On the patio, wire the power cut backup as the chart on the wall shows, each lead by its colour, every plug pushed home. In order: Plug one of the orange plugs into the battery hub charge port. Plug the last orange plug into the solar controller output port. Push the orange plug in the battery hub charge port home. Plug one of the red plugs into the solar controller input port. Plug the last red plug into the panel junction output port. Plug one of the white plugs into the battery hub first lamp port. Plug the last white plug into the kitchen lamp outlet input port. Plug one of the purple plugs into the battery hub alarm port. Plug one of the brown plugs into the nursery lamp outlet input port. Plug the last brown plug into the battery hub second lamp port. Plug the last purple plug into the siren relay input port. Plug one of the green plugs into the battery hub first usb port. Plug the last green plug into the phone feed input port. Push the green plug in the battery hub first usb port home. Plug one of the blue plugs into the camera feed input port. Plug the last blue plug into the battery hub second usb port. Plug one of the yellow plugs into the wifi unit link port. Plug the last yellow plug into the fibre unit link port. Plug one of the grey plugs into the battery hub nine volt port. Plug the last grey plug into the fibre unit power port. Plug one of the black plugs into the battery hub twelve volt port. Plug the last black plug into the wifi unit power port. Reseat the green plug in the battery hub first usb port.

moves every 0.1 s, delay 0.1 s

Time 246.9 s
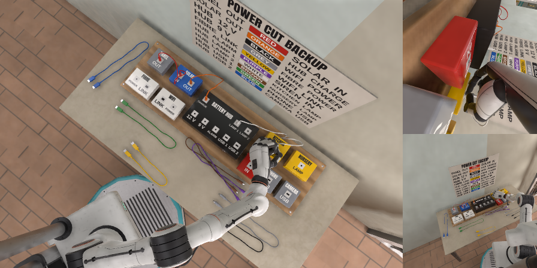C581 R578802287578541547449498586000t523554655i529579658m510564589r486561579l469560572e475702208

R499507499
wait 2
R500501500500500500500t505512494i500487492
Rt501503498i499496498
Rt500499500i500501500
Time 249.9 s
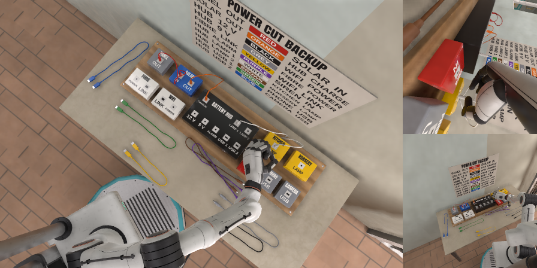C581 R570798283578540547449498586010t524544655i525590657m509561605r486557594l469555584e470693205

R497497497500499500500
R494493493499497500500t500503499i500497499m500501499r500500499l501500499
R489486487499495500500t500502500i500498500m500501500r499500500l501500500
R486480483499493499500t500503499i500497499r500500499
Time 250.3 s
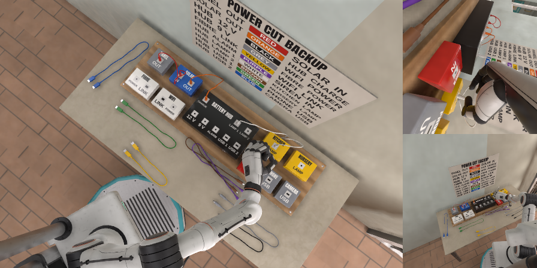C581 R568796281577541549447499585009t524545654i525589656m509562604r486557593l470555584e470692204

R484477480498491499500t500500501i500499500m500500501r500500501l500500501
R484478479496489500500t500502499i500497499m500500499r500500499l500500499
R484483478495488501500t500499500i500500501m500500501r500500501l500500501
R485488479494486501500t500499500
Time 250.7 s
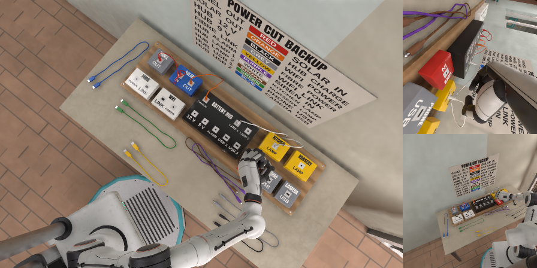C581 R561786273570542558435503576006t524547654i525587656m509562604r486557593l470555584e465685198

R487495480492485501500i500501500l500500501
R490499480490485501500
R491502482489485501500
R491503483489485502500
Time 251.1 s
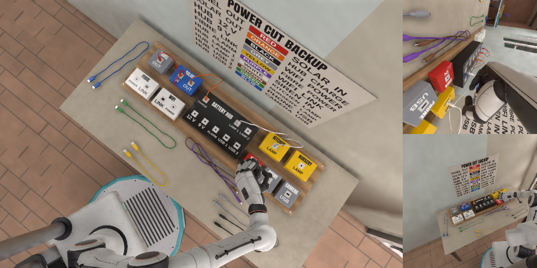C581 R555784264556550566421511560008t524546654i525588657m509562605r486557594l470555585e464683194

R492503483488486502500
R492503484487486501500
R492503486487487501500
R492504488487489501500
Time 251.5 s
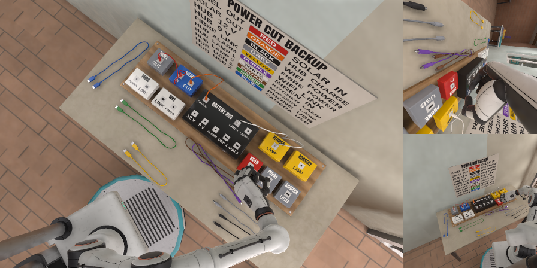C581 R551785257541562567410518539008t524546654i525588656m509562606r486557594l470555585e466685194

R493504488486489500500
R493503488485489500500
R493502488485489500500
R493503488485489500500
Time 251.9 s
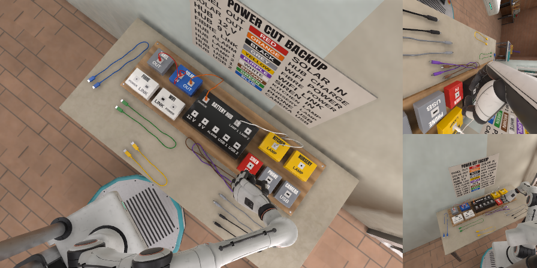C581 R547787252530575559405524519008t524546654i525588656m509562606r486557594l470555585e466686196

R493503489484489501500
R493504490483490501500
R494505491484491500500
R495506492485491500500
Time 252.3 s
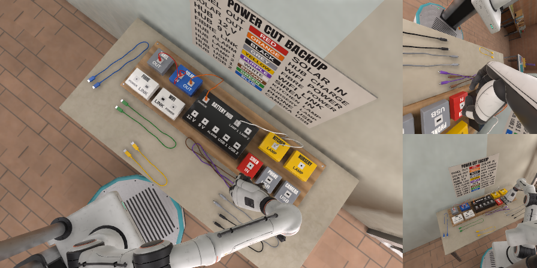C581 R544788246522587544403525498008t524546654i525588656m509562606r486557594l470555585e467687200

R496509492485492500500
R498512492484492500500
R498514493483491500500
R498514493483491500500
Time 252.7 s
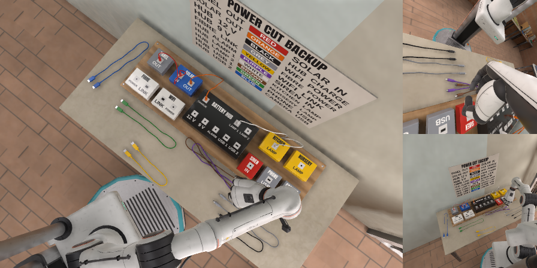C581 R543792241517595526405523480008t524546654i525588656m509562606r486557594l470555585e468691206

R497514493483492500500
R497514493483492500500
R497514493483492500500
R498514494483492499500
